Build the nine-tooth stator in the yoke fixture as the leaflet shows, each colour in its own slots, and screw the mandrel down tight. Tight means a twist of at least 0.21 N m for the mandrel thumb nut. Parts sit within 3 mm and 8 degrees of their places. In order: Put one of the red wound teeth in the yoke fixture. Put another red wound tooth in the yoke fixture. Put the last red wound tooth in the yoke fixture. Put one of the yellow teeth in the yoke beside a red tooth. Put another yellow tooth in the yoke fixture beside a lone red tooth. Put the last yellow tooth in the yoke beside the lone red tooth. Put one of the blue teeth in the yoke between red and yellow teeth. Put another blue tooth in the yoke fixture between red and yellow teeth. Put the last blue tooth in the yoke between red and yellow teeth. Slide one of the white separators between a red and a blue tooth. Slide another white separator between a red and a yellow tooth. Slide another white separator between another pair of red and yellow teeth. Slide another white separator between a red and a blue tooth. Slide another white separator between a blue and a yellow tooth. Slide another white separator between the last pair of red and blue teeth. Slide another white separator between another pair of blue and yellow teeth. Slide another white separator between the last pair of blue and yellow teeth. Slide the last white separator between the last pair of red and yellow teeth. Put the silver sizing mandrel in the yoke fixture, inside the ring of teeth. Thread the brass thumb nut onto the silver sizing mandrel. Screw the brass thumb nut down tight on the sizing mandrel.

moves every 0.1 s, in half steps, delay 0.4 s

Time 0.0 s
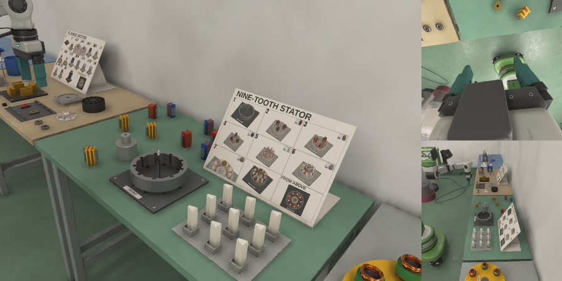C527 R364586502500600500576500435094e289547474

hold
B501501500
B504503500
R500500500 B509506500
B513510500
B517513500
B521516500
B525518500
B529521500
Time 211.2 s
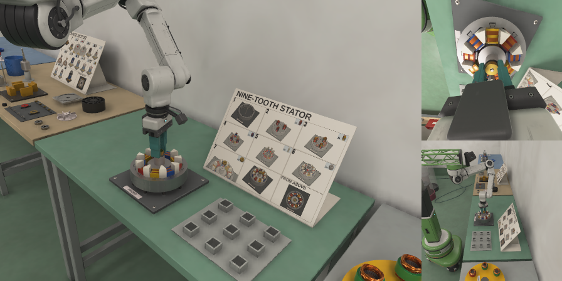C527 R466628470500600500537500593028e437511521

R500500500500520500500
R500500500500514500500
R500500500500506500500
hold
hold
hold
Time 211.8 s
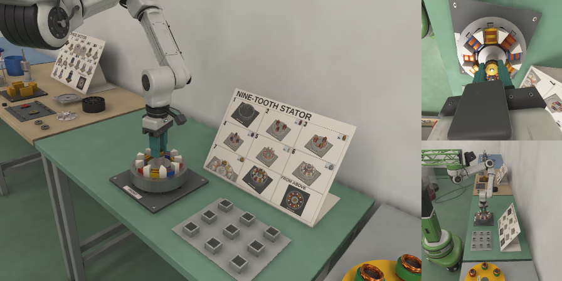C527 R466628470500600500545500589028e438511521

hold
hold
hold
R500500500500502500532
hold
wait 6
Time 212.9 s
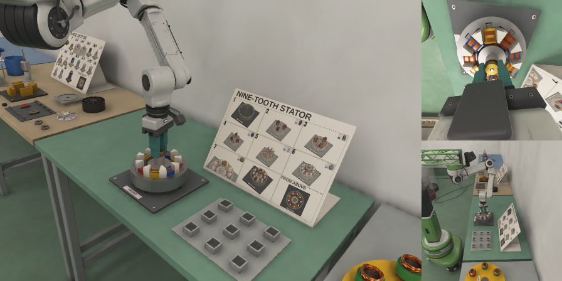C527 R466628470500600500546500589033e438511521

hold
hold
R500488500
R500466500e475482506
R500438500e458472505
R499416498e436464512
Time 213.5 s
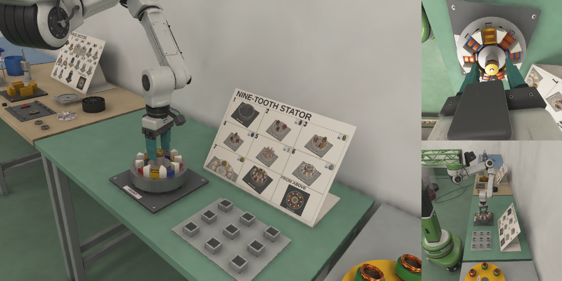C527 R466628470500600500546500589060e438511521

R499406498e425472512
R500404500e424478510
R500416500e434492508
R500436500e450504508
R500462500e469510508
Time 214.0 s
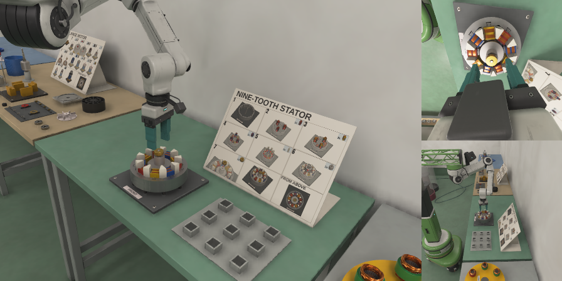C527 R466614470500600500546500589060e425503523

R499484498
hold
R500500500
hold
hold
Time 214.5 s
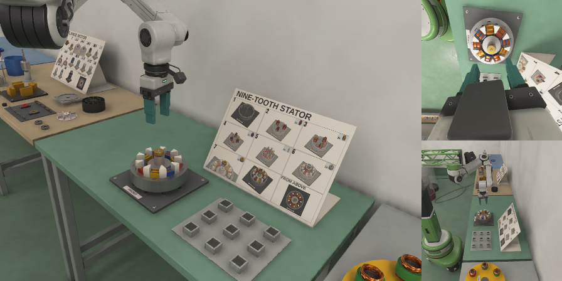C527 R466597470500600500547500589060e414503524

hold
hold
hold
hold
hold
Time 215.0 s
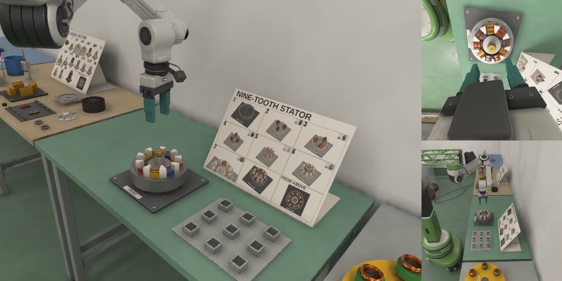C527 R466597470500600500546500589060e414503524

hold
hold
hold
hold
hold
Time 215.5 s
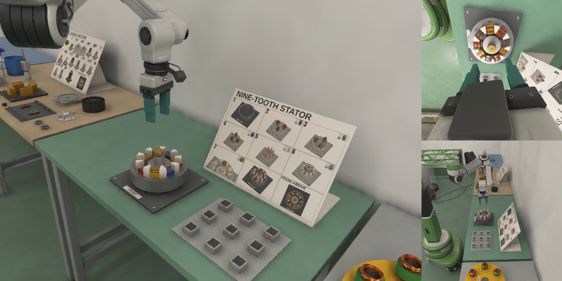C527 R466597470500600500546500589060e414503524

done
